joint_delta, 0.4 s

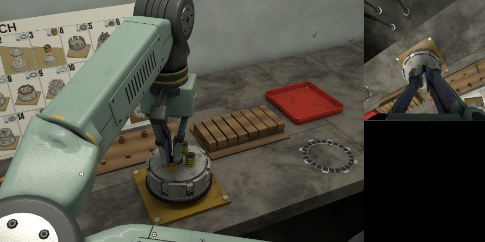R joints -68 102 69 117 69 103 166, 620 49 118, 0 0 -100, 65 76 0, 7. Torso joints 568. Base. Camera 167 286 538, 71 -41 -57, -51 -86 -3

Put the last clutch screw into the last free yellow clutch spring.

R502502498498498502500515 B500500500
